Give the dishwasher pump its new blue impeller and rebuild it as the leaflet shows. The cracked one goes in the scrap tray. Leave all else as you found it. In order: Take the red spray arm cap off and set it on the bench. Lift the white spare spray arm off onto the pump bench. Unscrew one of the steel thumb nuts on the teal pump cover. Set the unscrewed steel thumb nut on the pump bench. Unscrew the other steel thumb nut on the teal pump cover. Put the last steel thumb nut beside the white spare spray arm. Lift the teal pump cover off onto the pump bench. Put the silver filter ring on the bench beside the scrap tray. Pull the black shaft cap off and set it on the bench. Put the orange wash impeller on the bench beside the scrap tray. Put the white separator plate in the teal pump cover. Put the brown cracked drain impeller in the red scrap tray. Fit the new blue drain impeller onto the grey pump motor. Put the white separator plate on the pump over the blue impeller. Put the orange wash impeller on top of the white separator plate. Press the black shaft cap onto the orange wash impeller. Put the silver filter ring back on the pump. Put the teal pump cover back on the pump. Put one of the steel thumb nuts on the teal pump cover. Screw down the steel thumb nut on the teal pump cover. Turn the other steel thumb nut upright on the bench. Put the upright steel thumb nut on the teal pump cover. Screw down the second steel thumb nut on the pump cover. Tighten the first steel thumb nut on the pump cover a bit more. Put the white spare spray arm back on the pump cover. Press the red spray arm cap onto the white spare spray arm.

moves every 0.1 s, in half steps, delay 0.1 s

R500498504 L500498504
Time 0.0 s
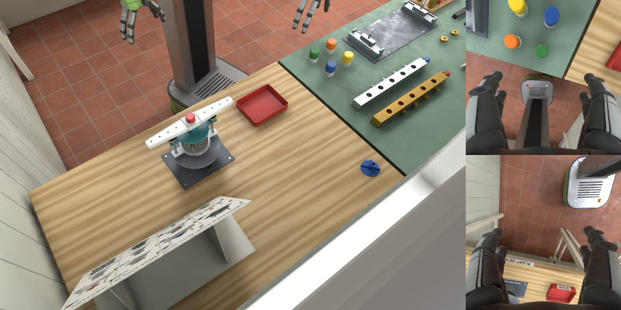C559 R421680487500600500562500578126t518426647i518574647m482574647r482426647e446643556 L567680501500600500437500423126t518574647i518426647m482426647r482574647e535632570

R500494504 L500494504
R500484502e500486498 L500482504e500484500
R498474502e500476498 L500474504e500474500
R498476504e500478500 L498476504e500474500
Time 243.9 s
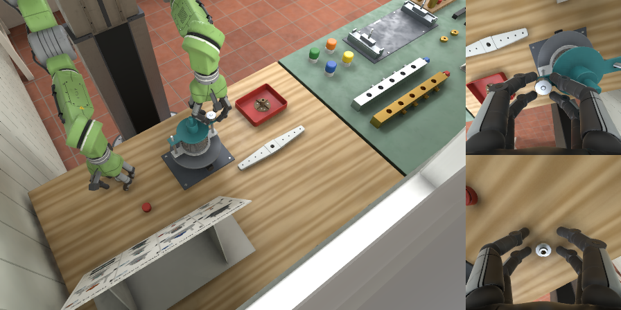C559 R409721360500600500400500508043t519471647i518529646m482530646r482471646e374650428 L483680392500600500408500460018t518517646i518482647m482482647r482519647e458627464

L499498502500378500500
L499498502500380500500
L499500502500380500500
L501500503500378500500
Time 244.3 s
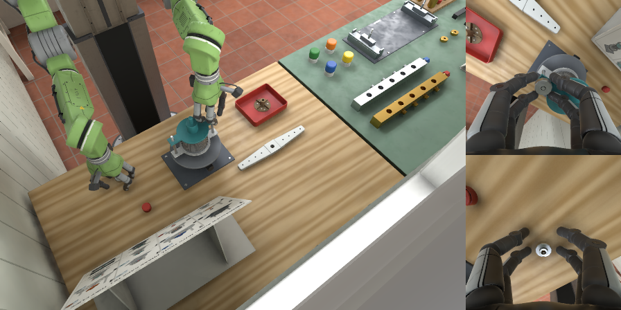C559 R409721360500600500400500508043t519471647i518529646m482530646r482471646e374650428 L482680392500600500484500401017t518517646i518483647m482484647r482517647e459632463

L501498503500378500500
L498498503500378500500
L499500502500378500500
L501500503500378500500
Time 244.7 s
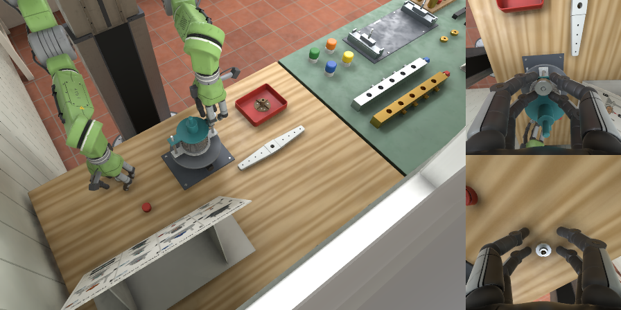C559 R409721360500600500400500508043t519471647i518529646m482530646r482471646e374650428 L481680392500600500567500426017t518517646i518483647m482484647r482517647e459637463

L501498503500378500500
L499498502500380500500
L499498502500380500500e502512494
L501498503500380500500e502502497
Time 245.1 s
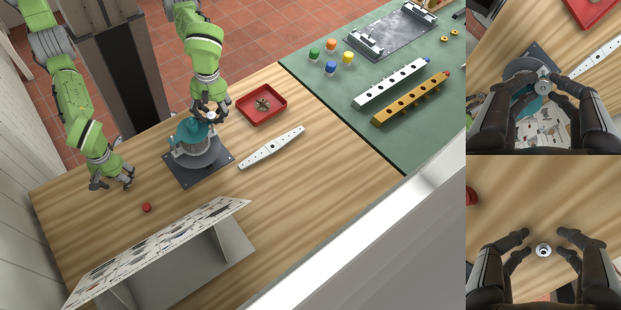C559 R409721360500600500400500508043t519471647i518529646m482530646r482471646e374651428 L481681391500600499600500505017t518517646i518483647m482484647r482517647e459641462

L501498503500380500500e501498498
L501500503500380500500e501500498
L499500502500378500500e501500498
L499498502500378500500e501500498
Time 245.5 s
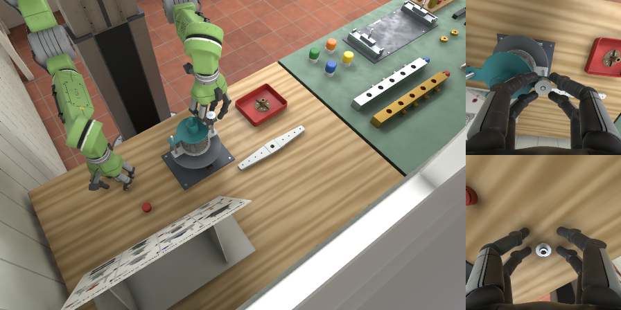C559 R409721360500600500400500508043t519471647i518529646m482530646r482471646e374651428 L481680391501600500568500574017t518517646i518483647m482484647r482517647e459641462

L499498502499378502500e501500498
L501500503499378502500e500500500
L501498503500378500500
Re501502498 L499498504500386500500e500500500
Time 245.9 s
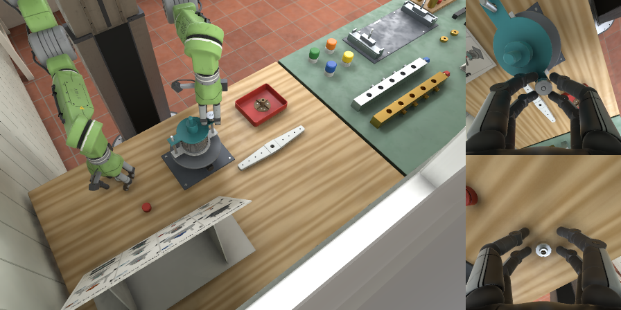C559 R409721360500600500400500508043t519471647i518529646m482530646r482471646e374650428 L482681390500600500474500596017t518517646i518483647m482484647r482517647e459641461

L498500503500428500500
hold
L501500503500496500500
hold
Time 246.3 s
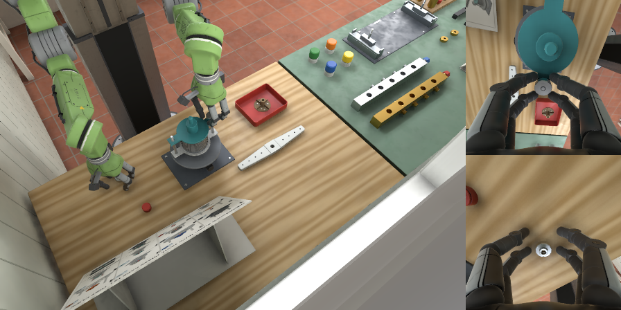C559 R409721360500600500400500508043t519471647i518529646m482530646r482471646e374651428 L483681391500600500436500576017t518517646i518483647m482484647r482517647e459641461

Lt500498500i500503500m500503500r500497500
L499498502498502499500t500496500i500505500m500506500r500495500
L499498502498504499500t500496500r500495500
L501498503500506500500t500496500i500505500m500506500r500495500
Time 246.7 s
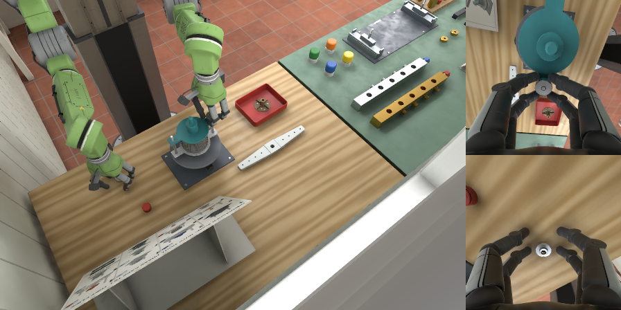C559 R409721360500600500400500508043t519471647i518529646m482530646r482471646e374651428 L483681391501600500437500577010t518513646i518487647m482488647r482513647e459641462

L501498503500506500500t500496500i500505500m500506500r500495500
L499498502500508500500t500495500i500505500m500506499r500495500
L498498503500518500500t500495500i500506500m500506499r500494500
L499500504500558500500t500494499i500501499r500498499
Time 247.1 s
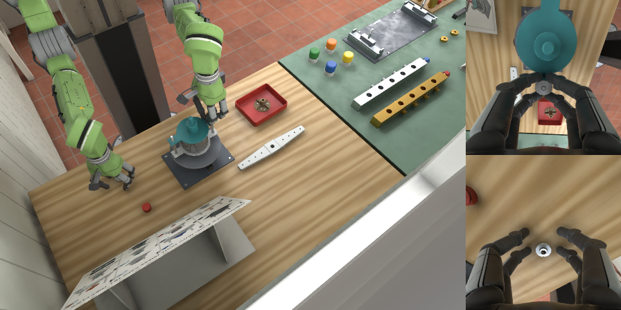C559 R409721360500600500400500508043t519471647i518529646m482530646r482471646e374651428 L483680391501600500443500582003t519510647i518491647m482491648r482509648e459640462

L501500503500598500500t500498499i500503499m500503499r500497499
L501500503500616500500t500494497i500510495m500510495r500490495
L499500502500620500500t499489495i500518492m500517491r500482492
L499498502500622500500t499486493i500522489m500521489r500479489
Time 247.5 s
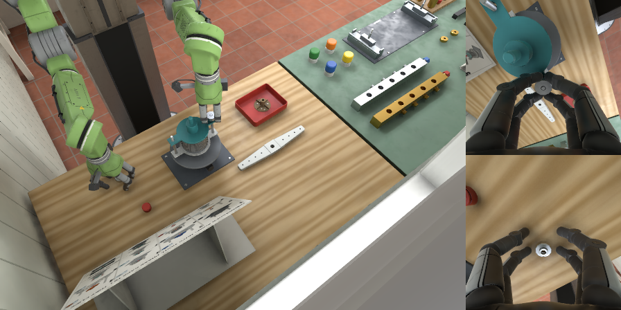C559 R409721360500600500400500508043t519471647i518529646m482530646r482471646e374651428 L482681390500600500517500599000t519506646i518492646m482494646r482507646e459638463

L499498504500624500500
L499498504500622500500
L499498504500620500500
L501496503498622499500r500480490
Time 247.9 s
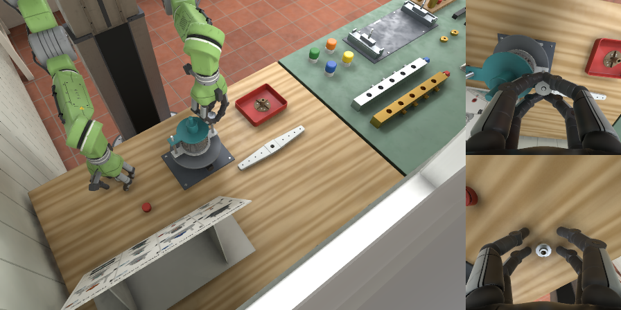C559 R409721360500600500400500508043t519471647i518529646m482530646r482471646e374651428 L481681391500600500588500548000t519503645i518494646m482495646r482507646e459634463

L501496503498622499500
L501496503500622500500
L501496503500622500500
L501496503500620500500
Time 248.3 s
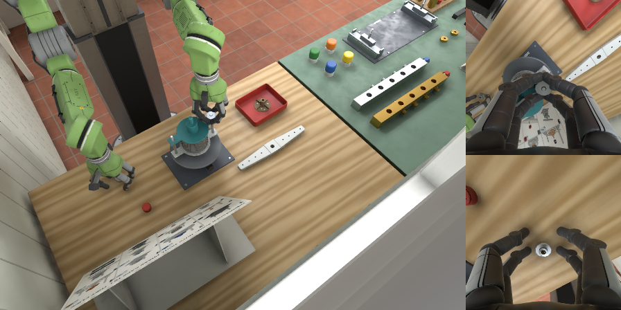C559 R409721360500600500400500508043t519471647i518529646m482530646r482471646e374651428 L481681391499600499592500462000t519503644i518495646m482495646r482507646e458630464

L501496503498620499500
L501496503498622499500
L501496503498622499500
L501496503501622498500
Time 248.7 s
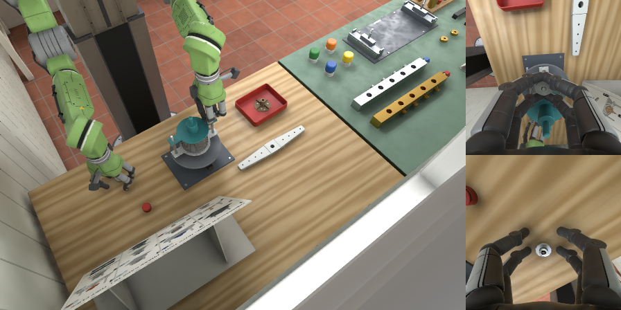C559 R409721360500600500400500508043t519471647i518529646m482530646r482471646e374651428 L481681392499600499529500404000t519503644i518495646m482495646r482507646e458626465

L499496502501622498500e501496496
Re502496497 L499498502498620499500e501508498
L499496502497620501500
L499496502500622500500e502498497
